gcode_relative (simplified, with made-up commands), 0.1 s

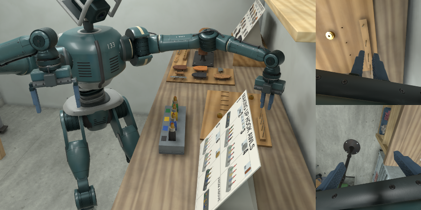R 428 -217 1115, 14 0 -99, 26 97 4, 110. L 505 596 941, 0 0 -100, 86 51 0, 19. Base. Camera 1302 -288 1565, -79 37 -48, 44 90 -2

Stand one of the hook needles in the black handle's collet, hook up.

M100 (base) 4.7 -3.2 -2.0
